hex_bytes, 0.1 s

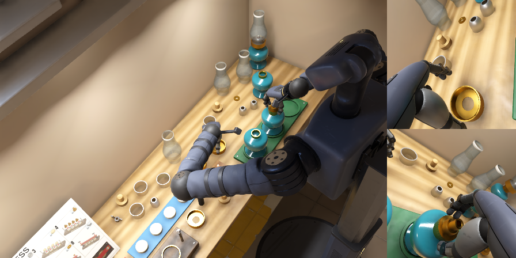R 193 1322 1084, 1 100 0, -62 0 78, 49, tips 15 15 125, 23 78 125, 6 79 125, -10 43 56, -22 41 51. L -56 1413 1002, 0 100 0, 3 0 -100, 96, tips 15 12 123, 23 -106 124, 6 -106 125, -10 -40 66, -21 -39 59. Base. Camera 1479, -9 79 60, 99 11 0

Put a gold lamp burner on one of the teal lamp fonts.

7FB7FD7FD7F881D5937518008008008008008008008008008018097EB7F280A7F6800800800800800800004800800800800800800800800800800800800800800800800800800
